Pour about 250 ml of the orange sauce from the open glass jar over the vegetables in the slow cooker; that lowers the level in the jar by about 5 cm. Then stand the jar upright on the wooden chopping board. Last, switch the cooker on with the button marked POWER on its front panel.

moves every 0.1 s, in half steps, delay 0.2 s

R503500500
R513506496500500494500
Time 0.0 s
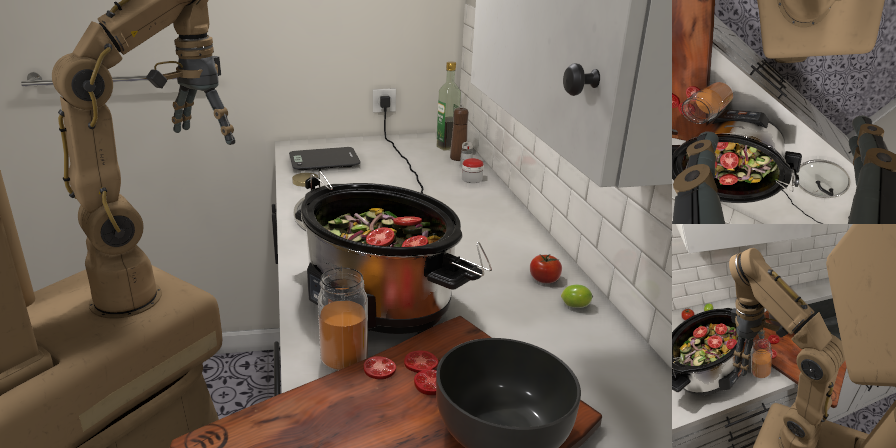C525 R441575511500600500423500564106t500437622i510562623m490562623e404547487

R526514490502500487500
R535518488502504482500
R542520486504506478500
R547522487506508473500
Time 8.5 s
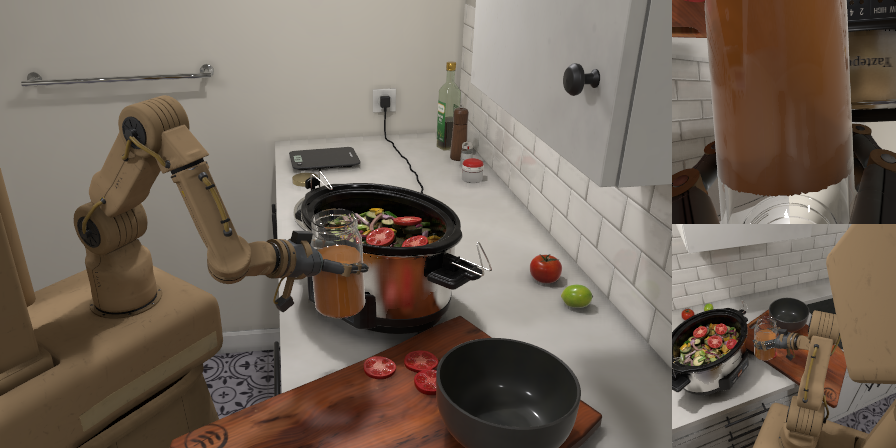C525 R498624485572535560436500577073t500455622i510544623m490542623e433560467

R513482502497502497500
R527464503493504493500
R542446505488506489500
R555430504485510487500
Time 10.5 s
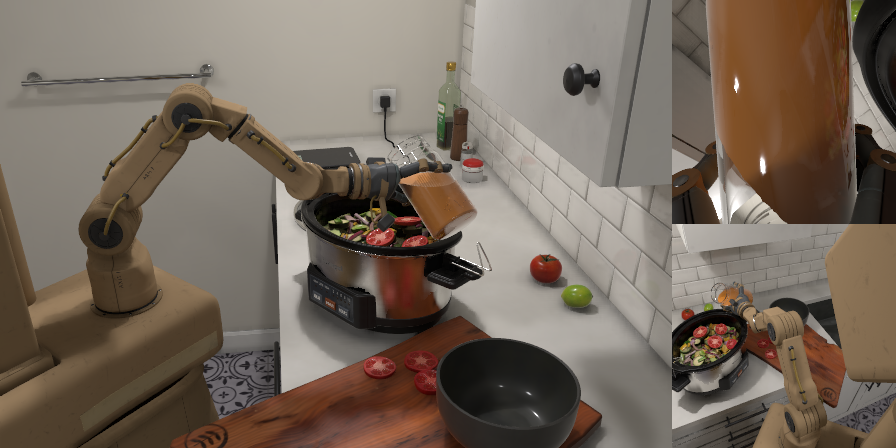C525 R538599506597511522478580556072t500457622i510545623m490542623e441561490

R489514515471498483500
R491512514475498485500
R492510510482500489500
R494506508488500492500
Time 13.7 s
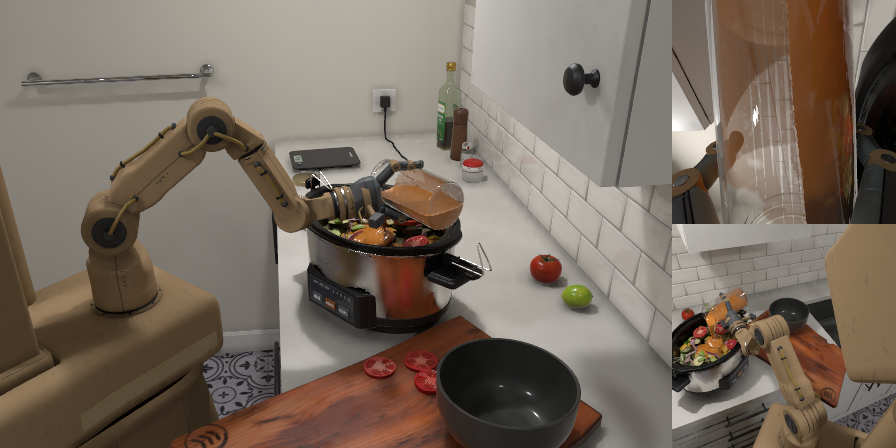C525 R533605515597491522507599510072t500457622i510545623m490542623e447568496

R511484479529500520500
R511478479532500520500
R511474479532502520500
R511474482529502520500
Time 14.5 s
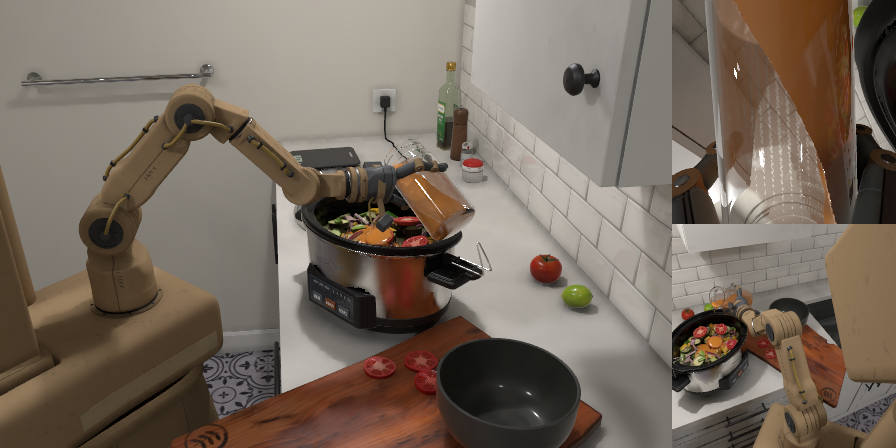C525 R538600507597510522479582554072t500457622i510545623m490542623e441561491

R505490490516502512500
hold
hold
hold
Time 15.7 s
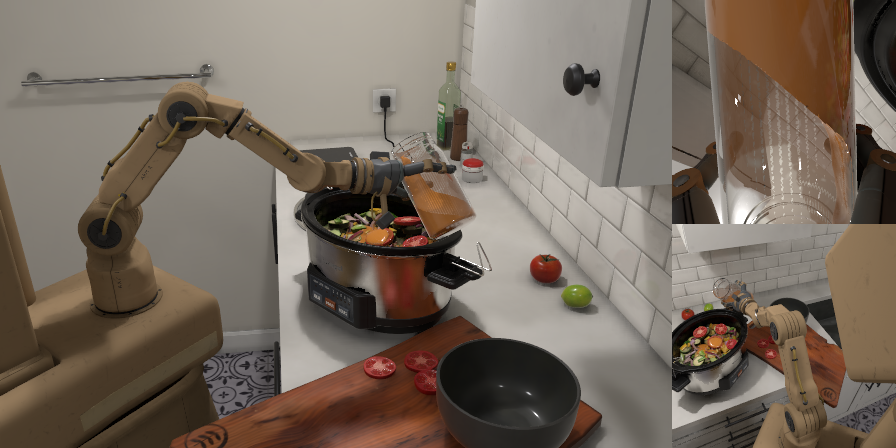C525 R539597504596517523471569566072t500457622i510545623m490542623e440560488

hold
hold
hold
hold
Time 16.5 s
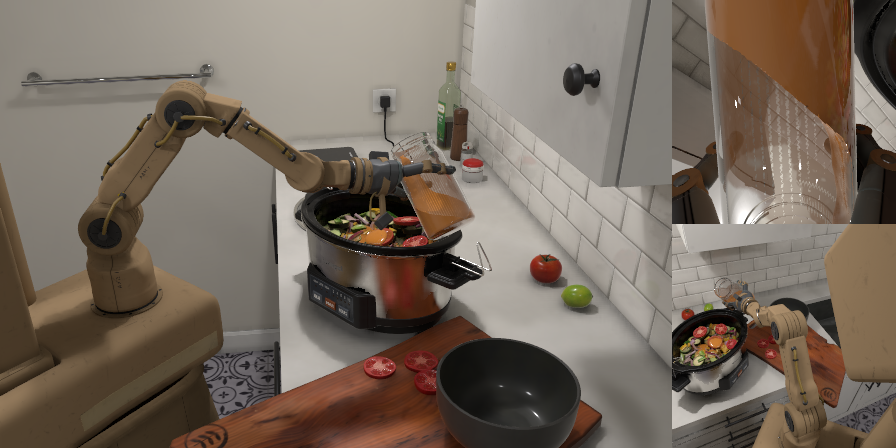C525 R538597502596518523471566569072t500457622i510545623m490542623e439559488

R463490420525516515500
R462500416528516516500
R463516415529516514500
R463530415529518514500
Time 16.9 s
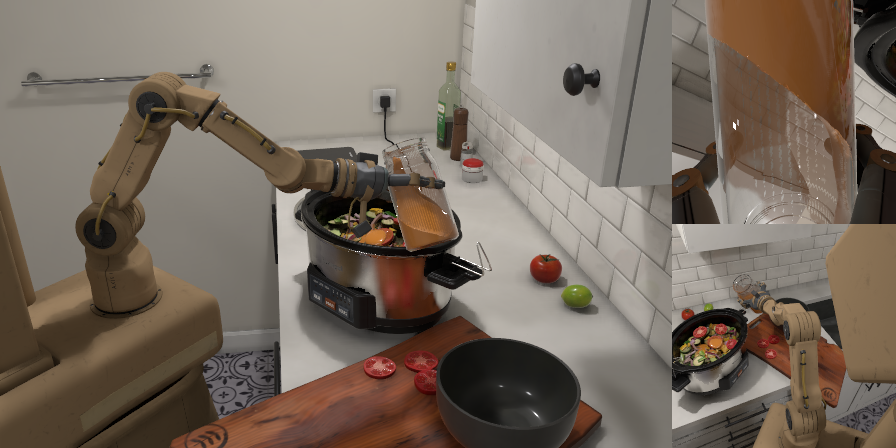C525 R531595486595525517472550582072t500457622i510545623m490542623e432555483

R464544419526518514500
R466556423525516513500
R468568429525514510500
R471578435522512510500
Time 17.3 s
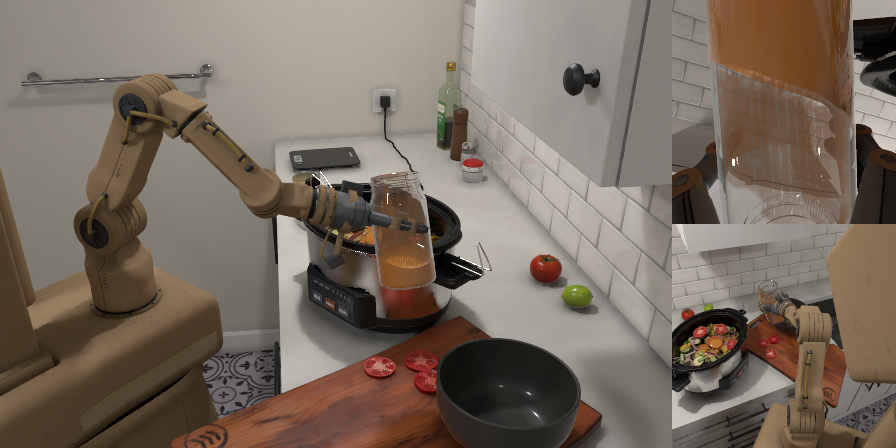C525 R522605465594532511480526594072t500457622i510545623m490542623e430555476

R472580439522512510500
R472580442521512508500
R473578443518510508500
R474578448514508506500
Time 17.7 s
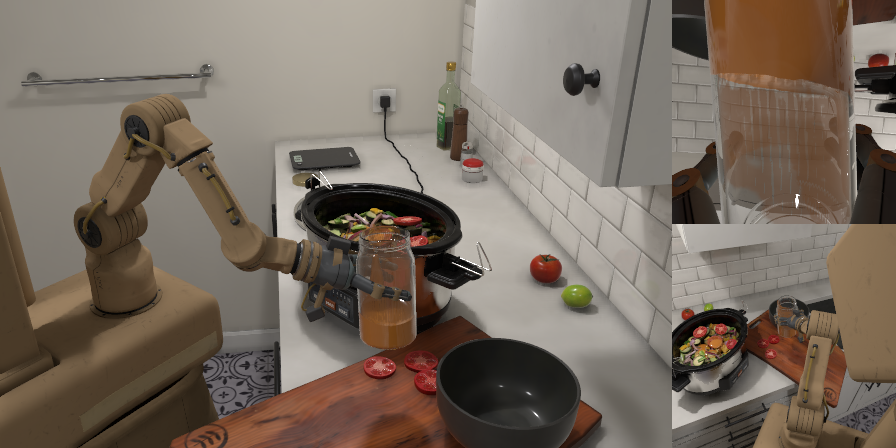C525 R516621453593535510486510599072t500457622i510545623m490542623e434559468

R477574454508506503500
R479570459
R484562471500502503500
R490552482
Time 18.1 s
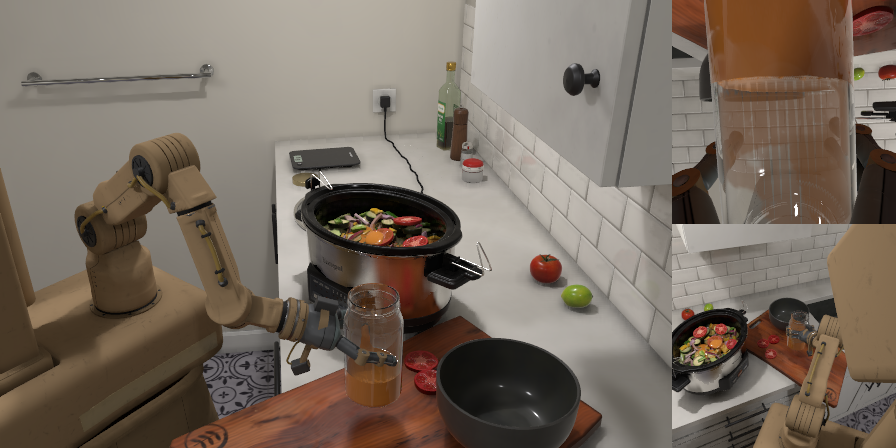C525 R511638441593537509490500600072t500457622i510545623m490542623e438570456

R493536493
R497522500
R500510503
hold
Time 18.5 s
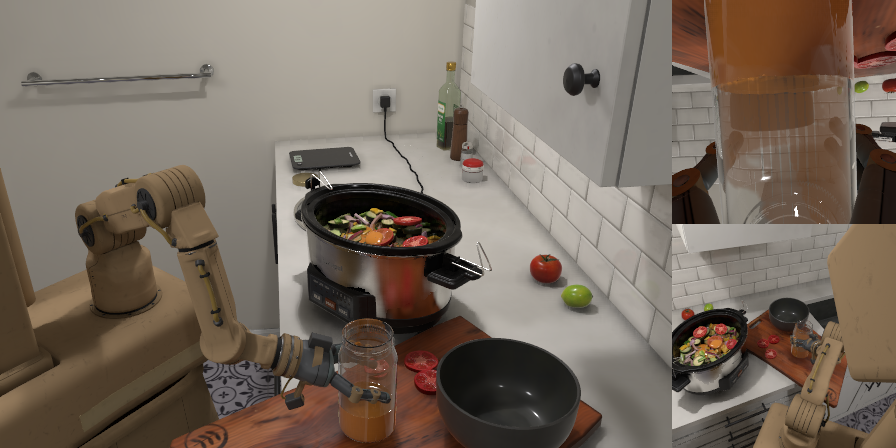C525 R509648437592537508491500600072t500457622i510545623m490542623e440579450

hold
hold
hold
hold
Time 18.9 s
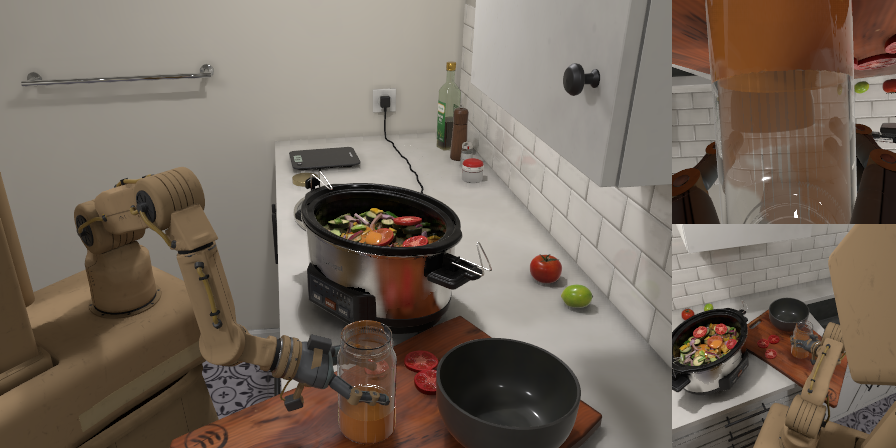C525 R509649437593537508491500600072t500457622i510545623m490542623e440580450

hold
hold
hold
hold
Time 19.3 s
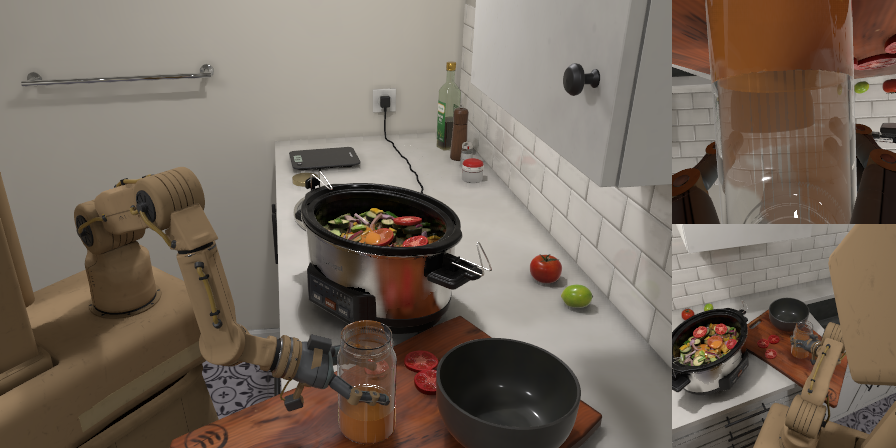C525 R509649437592537508491500600072t500457622i510545623m490542623e440580450

hold
hold
hold
hold
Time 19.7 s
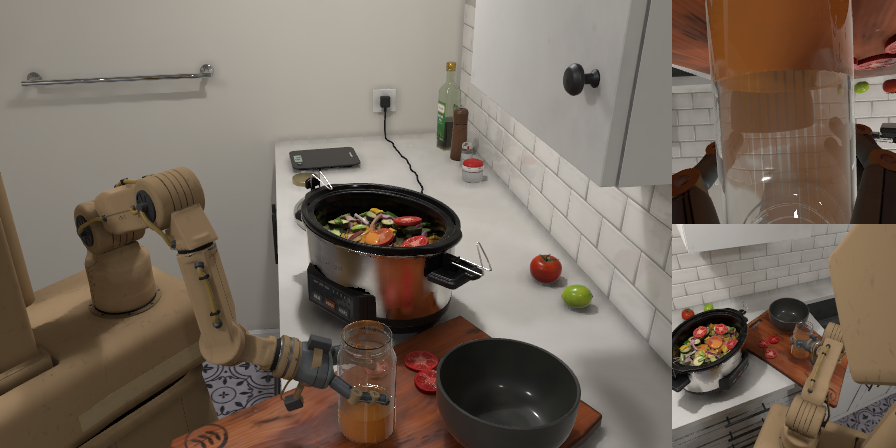C525 R509649437592537508491500600072t500457622i510545623m490542623e440580450

hold
hold
hold
hold
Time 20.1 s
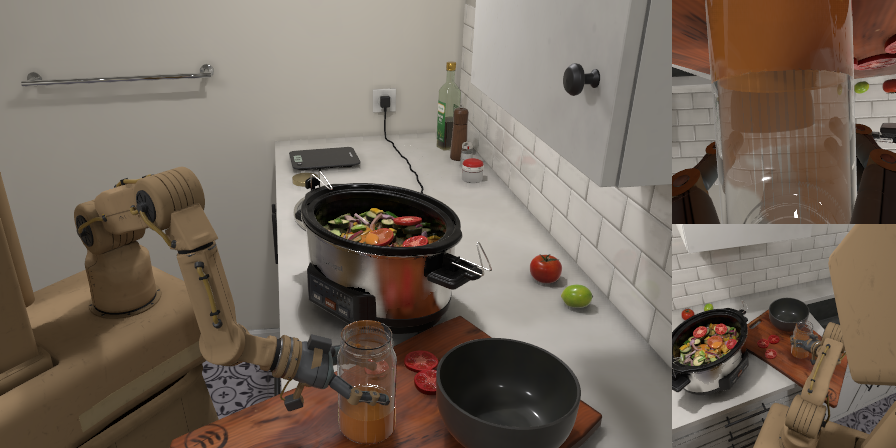C525 R509649437592537508491500600072t500457622i510545623m490542623e440580450

hold
hold
hold
hold
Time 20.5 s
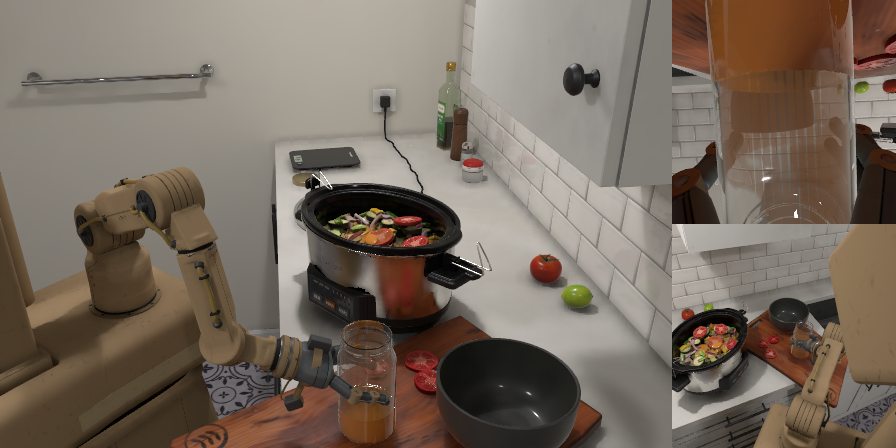C525 R509649437592537508491500600072t500457622i510545623m490542623e440580450

hold
hold
hold
hold
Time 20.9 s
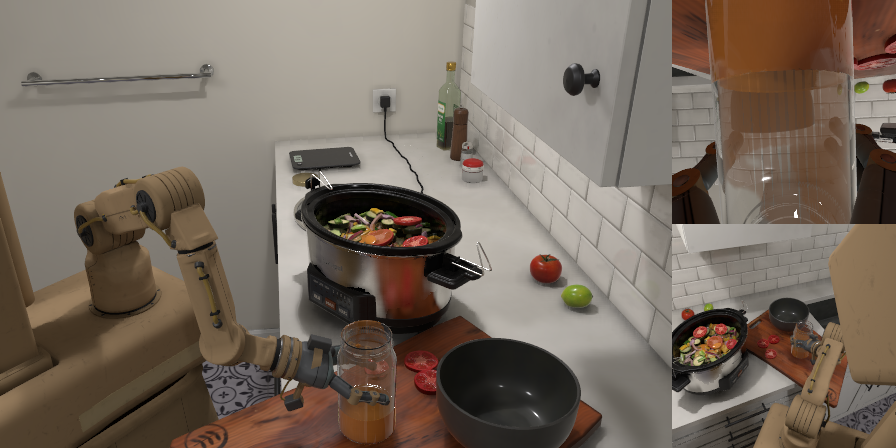C525 R509649437592537508491500600072t500457622i510545623m490542623e440580450

hold
hold
hold
hold
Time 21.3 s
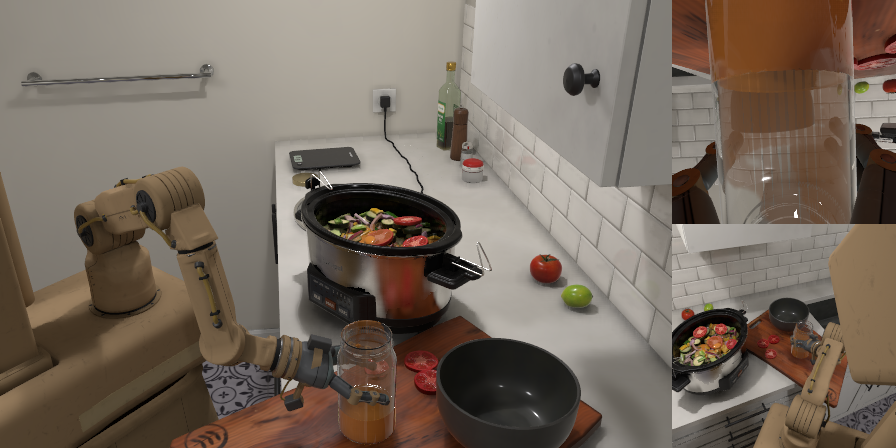C525 R509649437592537508491500600072t500457622i510545623m490542623e440580450

hold
hold
hold
hold
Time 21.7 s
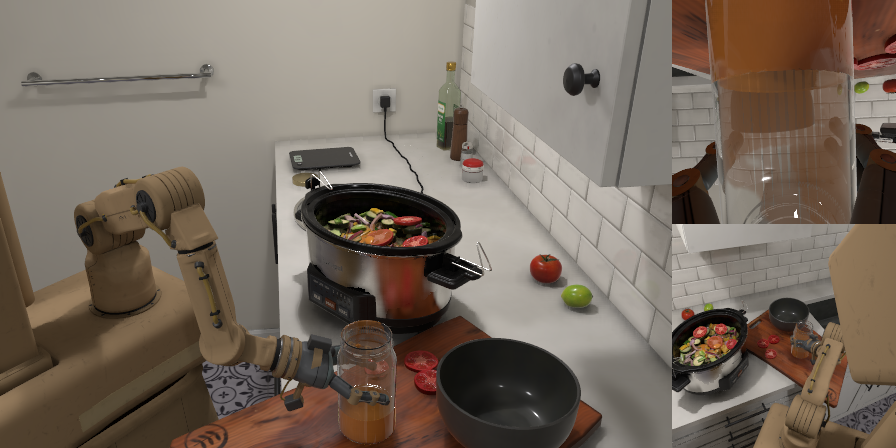C525 R509649437592537508491500600072t500457622i510545623m490542623e440580450

hold
hold
Rt500520499i500482499m500483499
R503504503t500505500i500496500m500496500
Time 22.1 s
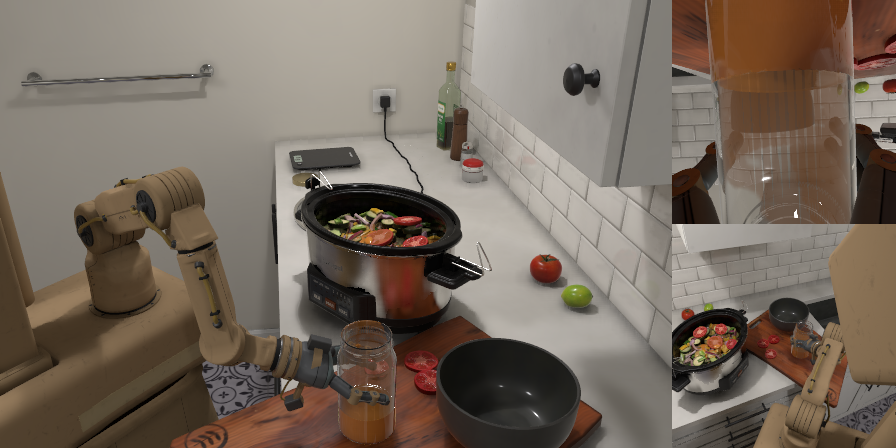C525 R509649437592537508491500600072t500457622i510545623m490542623e440580450

Rt500499500i500501500m500501500
Rt500499500i500501500m500501500
Rt500499500i500502500m500502500
Rt500499500i500502500m500502500
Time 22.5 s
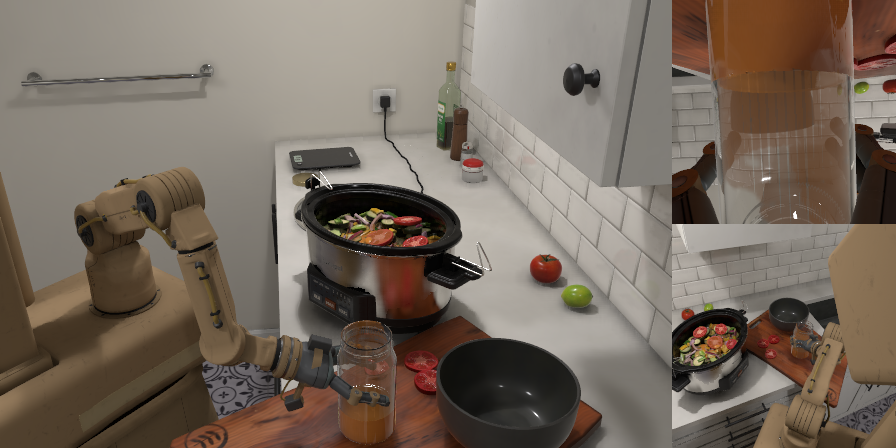C525 R509649437592537508491500600076t500454621i510546623m490543623e440580450

R503500503500500500500t500494500i500507500m500508500
Rt500487500i500511500m500514500
R501500501t500487500i500511500m500516499
Rt500493501i500506500m500509500
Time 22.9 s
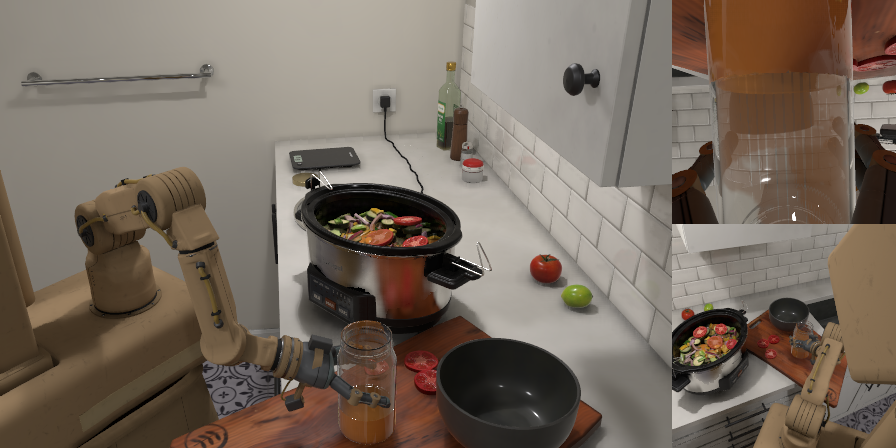C525 R509649437592537508491500600090t500448622i510553623m490551623e440580450

Rt500497501m500503500
hold
Rt500501500
Rt500501500m500499500
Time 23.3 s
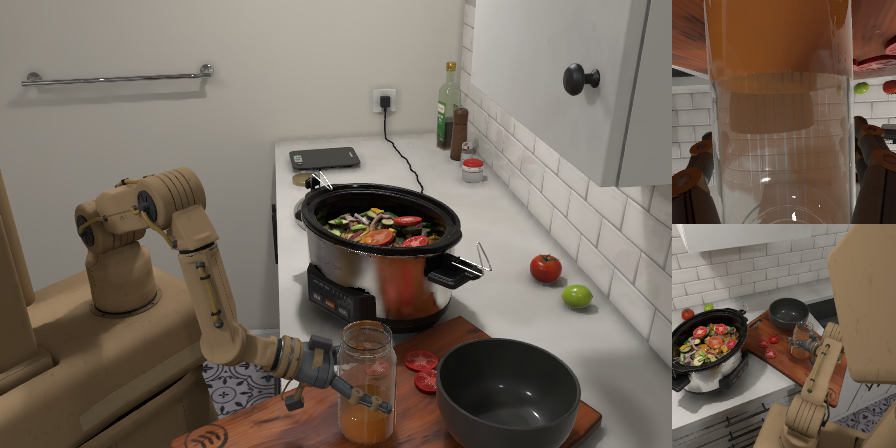C525 R509649437592537508491500600105t500440622i510559623m490560623e440580450

hold
hold
hold
R484494501
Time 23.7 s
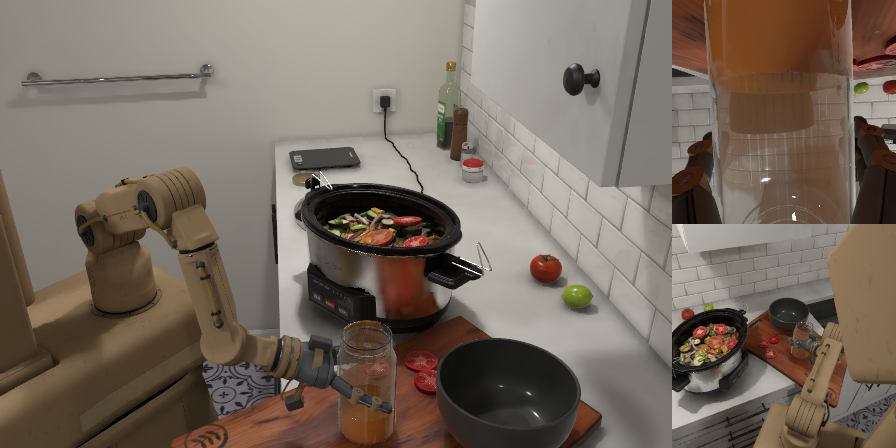C525 R509649437592537508491500600104t500441622i510559623m490559623e440580450

R465486500
R446476497
R434472498t500503500i500497500m500496500
R428472504500498500500t500505500i500495500m500494500
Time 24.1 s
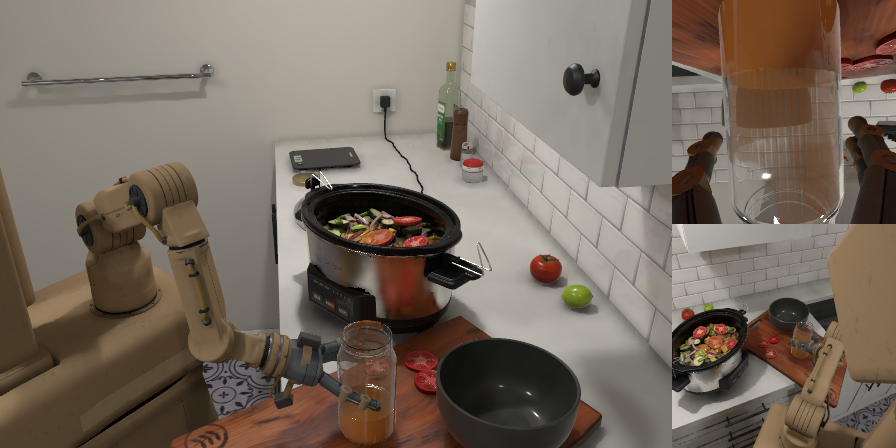C525 R502646437592537508491500600104t500441622i510559623m490559623e436576449

R430476515500494503500i500495500m500494500
R448492544500484506500t500503500i500495500m500495500
R468508572498476510500t500502500i500495500m500494500
R484520587498472513500t500502500i500495500m500494500
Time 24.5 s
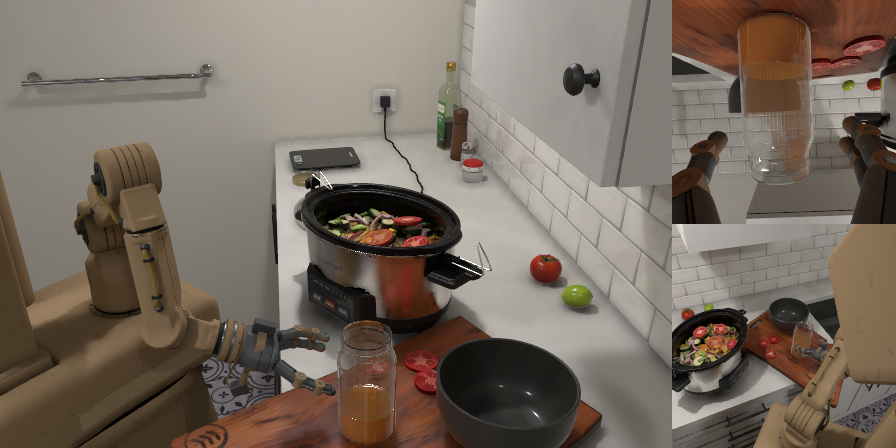C525 R488641439592539510488500599094t500445622i510554623m490553623e428570448

R493524593498470513500t500503500i500495500m500494500
R494524595497470511500t500503500i500495500m500494500
R494524595497470511500t500504500i500495500m500494500
R495524593497468511500t500504500i500495500m500494500
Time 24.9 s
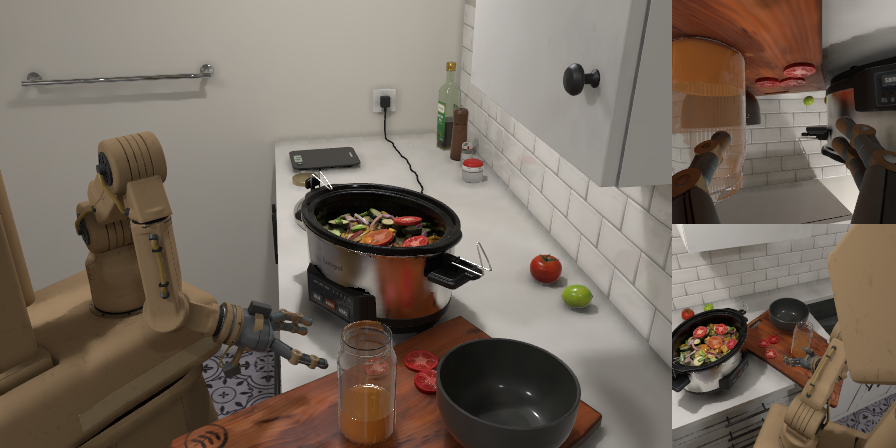C525 R484646460583547529467501594084t500449623i510547623m490546623e431567452

R495524593495470513500t500504500i500495500m500494500
R494524595495470513500t500504500i500495500m500494500
R493524593494470511500t500504500i500495500m500494500
R493524585494472508500t500504500i500495500m500495500
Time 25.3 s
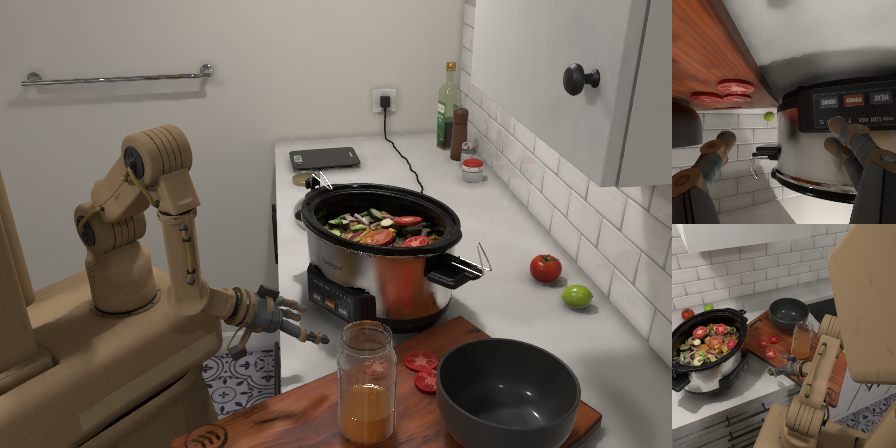C525 R482651481571555544447500585073t500453623i510542623m490539623e438567459

R496520573495476507500t500504500i500495500m500495500
R499514555497482506500t500505500i500495500m500495500
R500510535498488504500t500505500i500495500m500495500
R501506518t500505500i500495500m500495500
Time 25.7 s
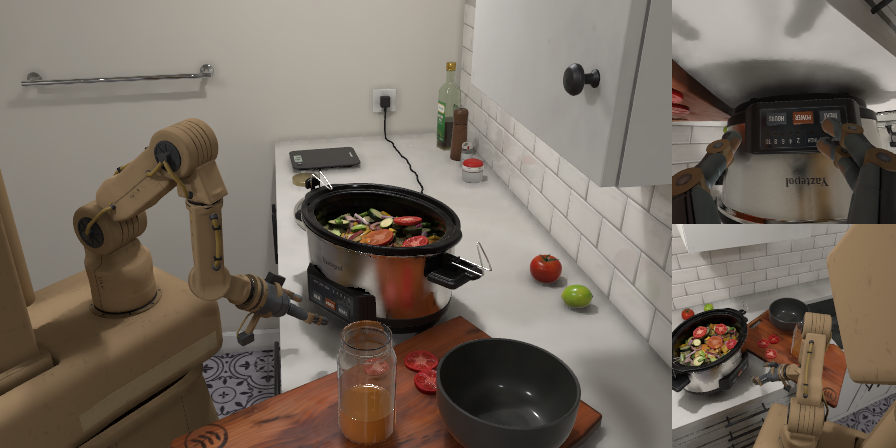C525 R481656496559561553433500575063t500458623i510536623m490533623e444568468

Rt500504500i500495500m500495500
Rt500504500i500495500m500495500
Rt500504500i500495500m500495500
Rt500505500i500495500m500495500
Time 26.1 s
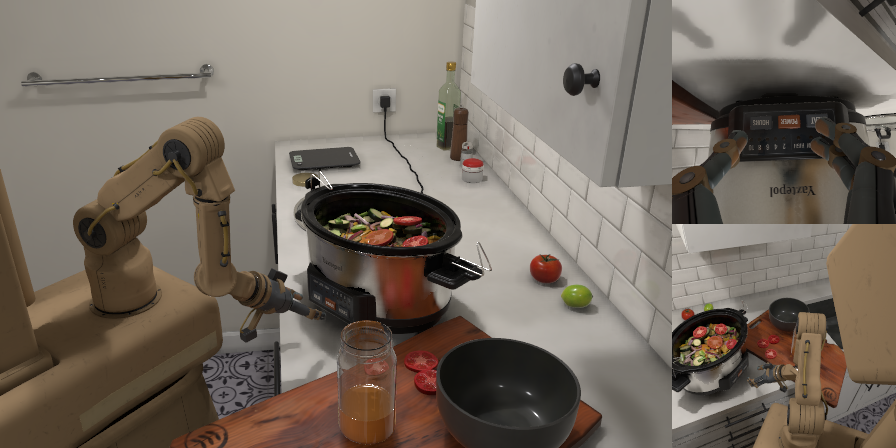C525 R480656498558561554432500573053t500462622i510532623m490528623e445568469

Rt500505500i500495500m500495500
Rt500505500i500495500m500495500
Rt500505500i500495500m500495500
Rt500505500i500495500m500496500
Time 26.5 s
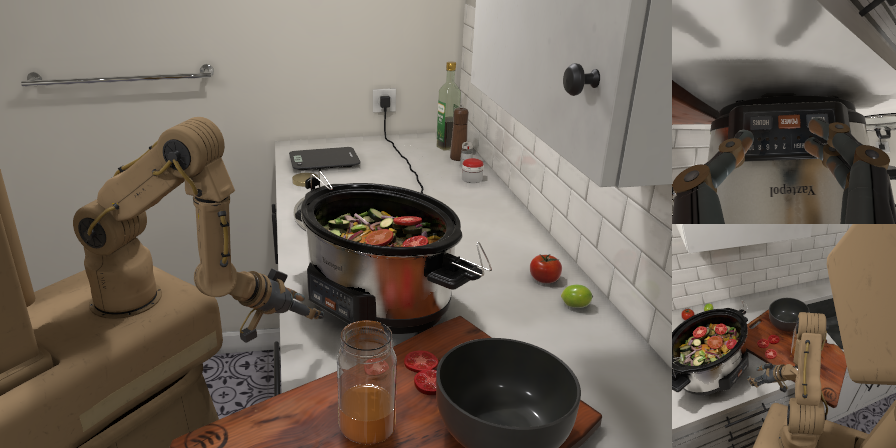C525 R480656498558561554432500573041t500468623i510526623m490522623e445568469

Rt500505500i500495500m500496500
Rt500506500i500495500m500496500
Rt500506500i500495500m500496500
Rt500506500i500495500m500496500
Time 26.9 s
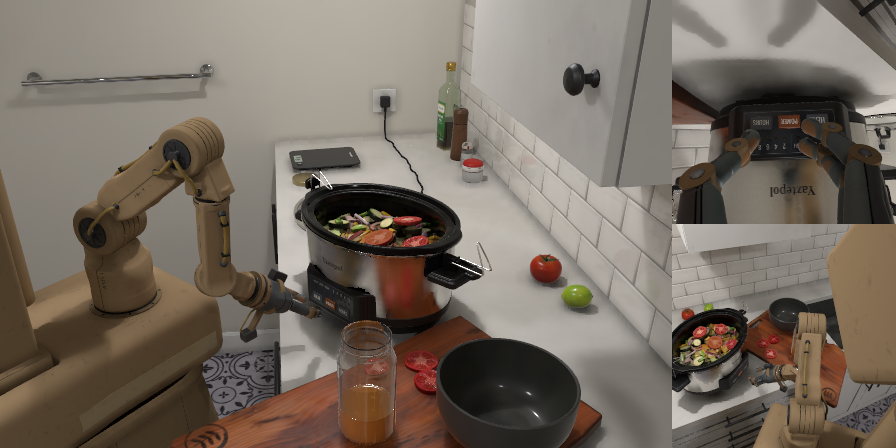C525 R480656498558561554432500573030t500474623i510520623m490518623e445568469

Rt500506500i500495500m500496500
Rt500506500i500495500m500496500
Rt500506500i500495500m500496500
Rt500506500i500495500m500496500
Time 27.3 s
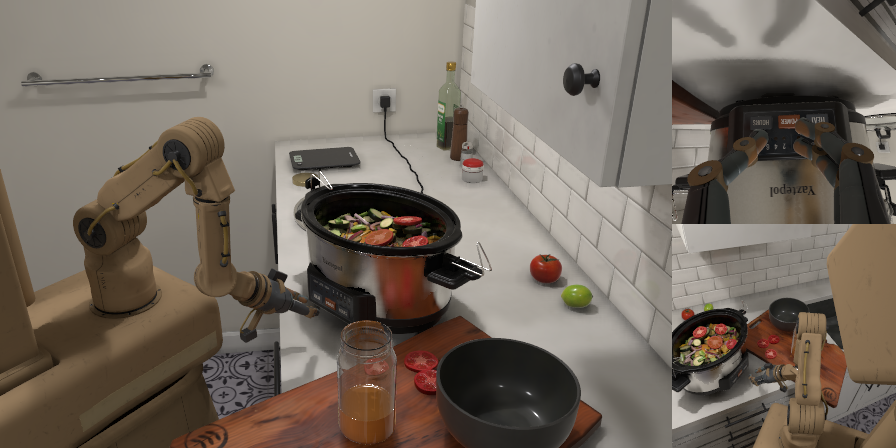C525 R480656498558561554432500573018t500481623i510514623m490513623e445568469

Rt500506500i500495500m500495500
Rt500506500i500495500m500495500
Rt500506500i500495500m500495500
Rt500506500i500495500m500495500
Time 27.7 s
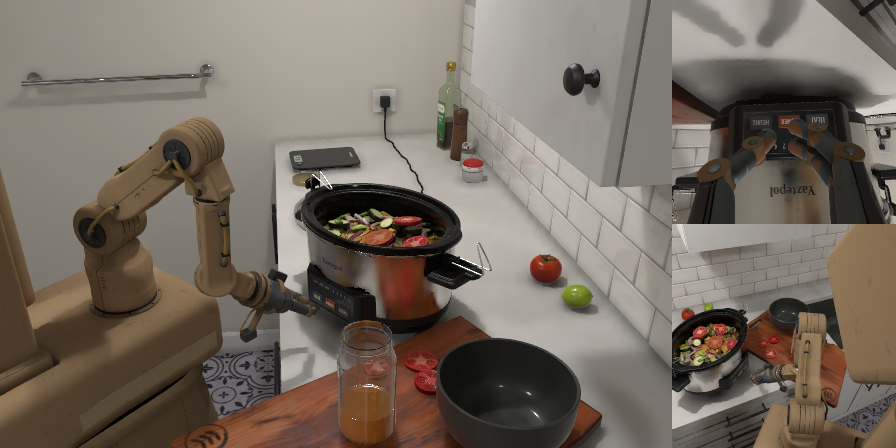C525 R480656498558561554432500573008t500487623i510510623m490509623e445568469

Rt500506500i500495500m500496500
Rt500505498i500496499m500497499
Rt500513493i500490495m500490495
R503504503t500521487i500483491m500483491
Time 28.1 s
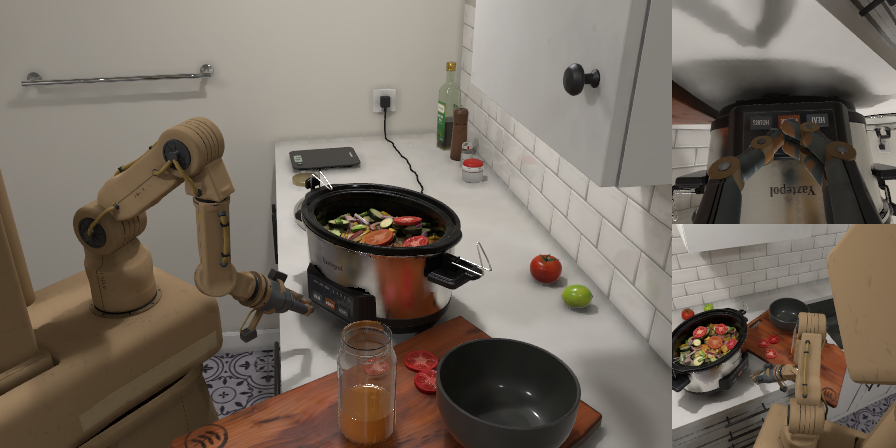C525 R480656498558561554432500573000t500494623i510504623m490504623e445568469

R512514513t500523484i500481489m500481489
R523526522
R528534528t500517487m500485491
R530532530t500513491i500489494m500489494
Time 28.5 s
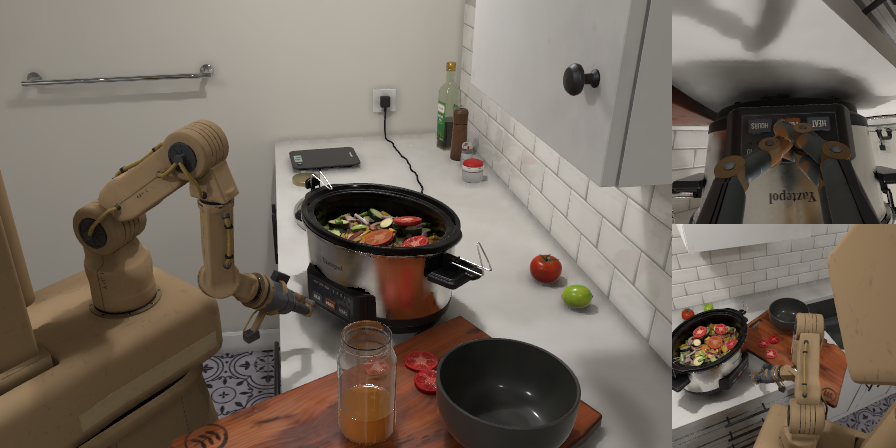C525 R482659500558561554432500573000t500503618i510497620m490497620e446570470

R526520525i500491495m500491495
R522508521t500501500i500499500m500499500
R518502516t500489507i500509505m500509505
R514500512
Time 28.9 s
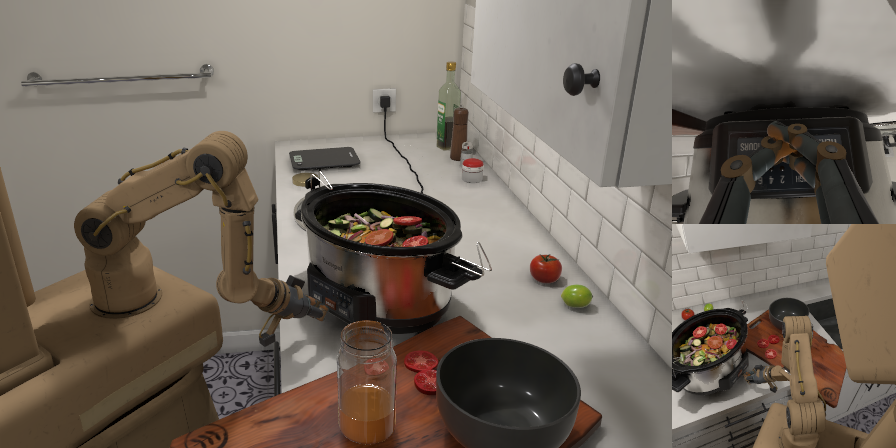C525 R488664507557561554432500573000t500507616i510494619m490494619e453576477

R507500507t500491505
hold
Ri500505502
hold
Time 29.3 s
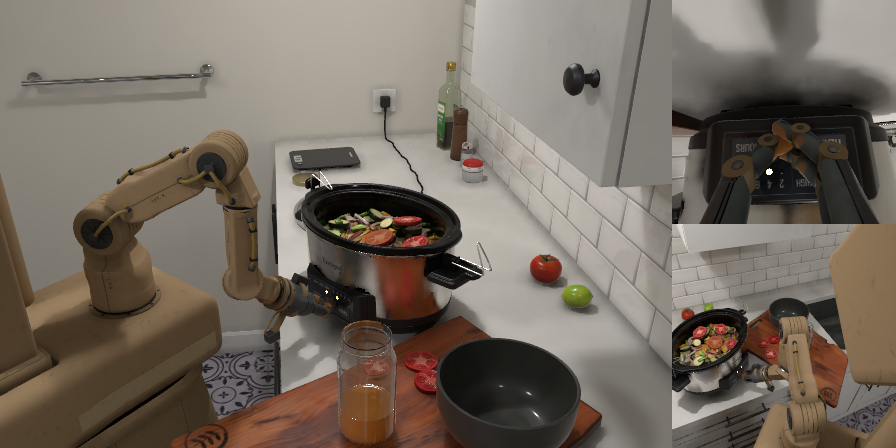C525 R489664508558561554432500573000t500504618i510498621m490496620e453576478

R504500504
R493498493
R478494479t500491505
R467478470497500503500t500480508i500517505m500518506
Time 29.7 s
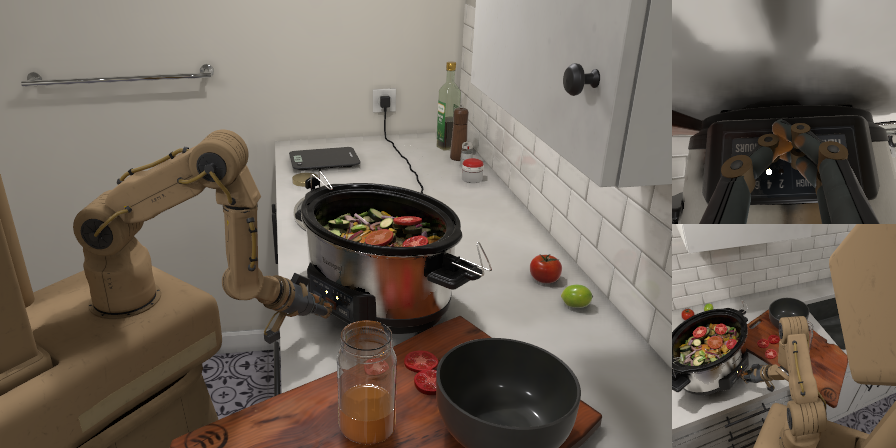C525 R489664507558561554432500573000t500505618i510498621m490496620e453576478

R465458467494500505500t500461510i500542507m500542507
R467446470494498505500t500439506i500562503m500562503
R473446476495498507500t500438504
R481456482497500506500t500460494i500536494m500536494
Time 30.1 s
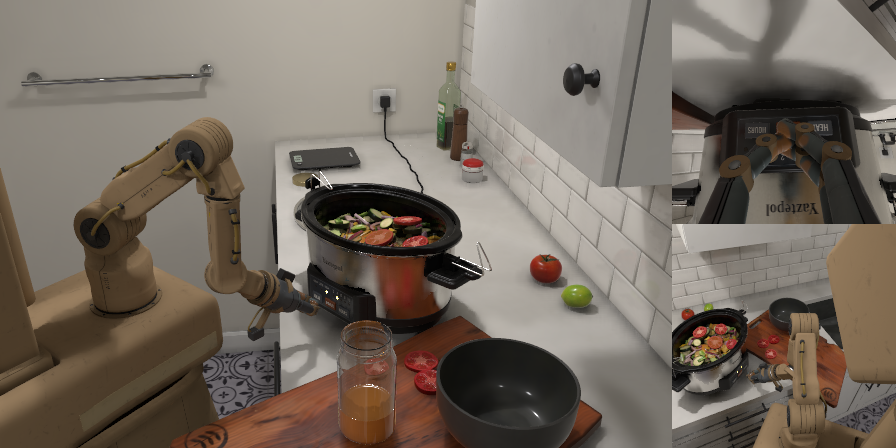C525 R482657501556564552432500573011t500489625i510514627m490514627e448570473

R488470487497500503500
R495484494
hold
hold
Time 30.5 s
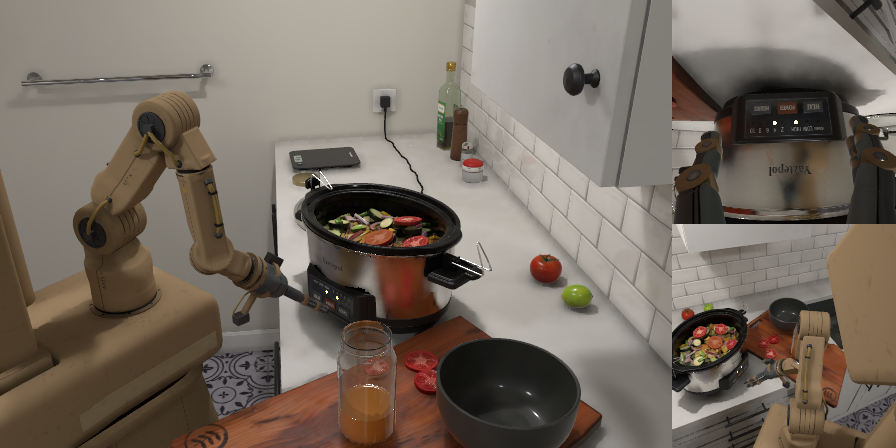C525 R478649497554567551432500573106t500437623i510562624m490562624e436559473

hold
hold
hold
hold
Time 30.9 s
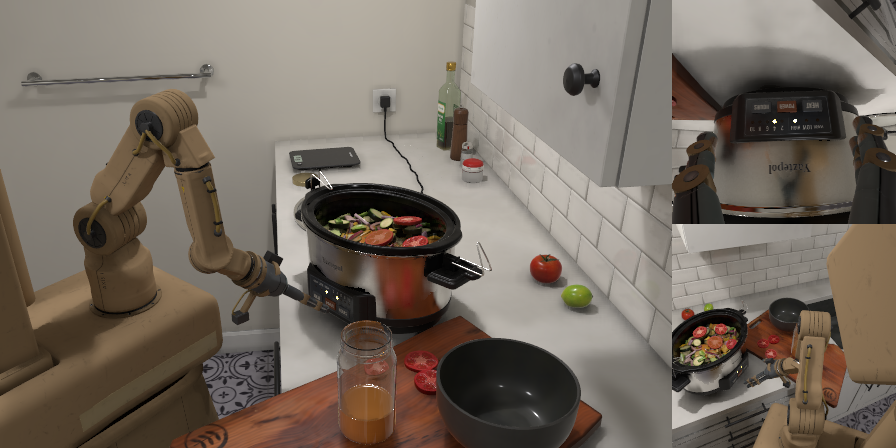C525 R478649497554567551432500573106t500436622i510563623m490563623e436559473

hold
hold
hold
hold
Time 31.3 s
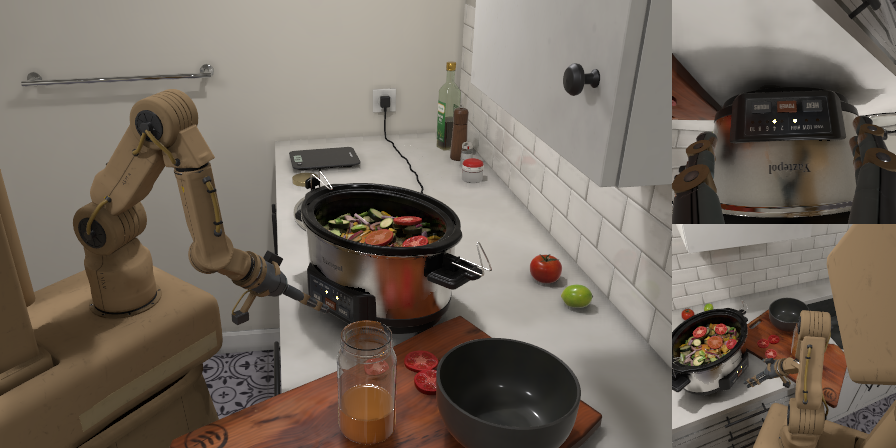C525 R478649497554567551432500573106t500436622i510563623m490563623e436559473

hold
hold
hold
hold
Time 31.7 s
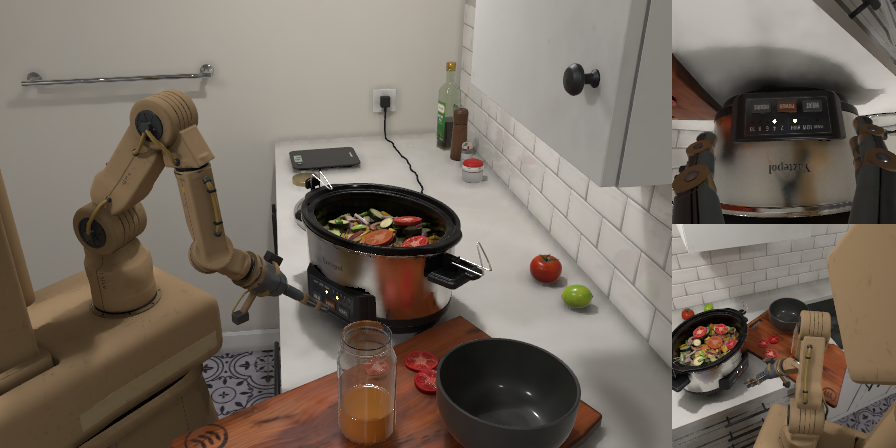C525 R478649497554567551432500573106t500436622i510563623m490563623e436559473

hold
hold
hold
